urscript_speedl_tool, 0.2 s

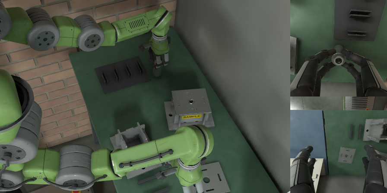R 120 981 414, 0 100 0, -39 0 92, 126, tips 18 -74 147, 18 74 147, -18 74 147, -18 -74 147. L 66 1139 1043, -1 100 0, -40 -1 92, 11, tips 19 12 146, 18 -14 146, -18 -13 146, -18 14 146. Base. Camera 1223, 1 80 60, 100 -1 0

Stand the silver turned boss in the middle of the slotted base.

speedl(in_tool([0.000, 0.000, 0.000, 0.00, 0.00, 0.00]), a=5) # right
rq_move(0) # right
set_thumb([0.000, 0.000, 0.000]) # right
set_index([0.000, 0.000, 0.000]) # right
set_middle([0.000, 0.000, 0.000]) # right
set_ring([0.000, 0.000, 0.000]) # right
speedl(in_tool([0.000, -0.002, -0.098, 0.00, 0.00, 0.00]), a=5) # left
rq_move(255) # left
set_thumb([-0.001, -0.008, -0.006]) # left
set_index([0.000, 0.015, -0.010]) # left
set_middle([0.000, 0.010, -0.013]) # left
set_ring([0.000, -0.009, -0.012]) # left
set_base([0.000, 0.000, 0.00])
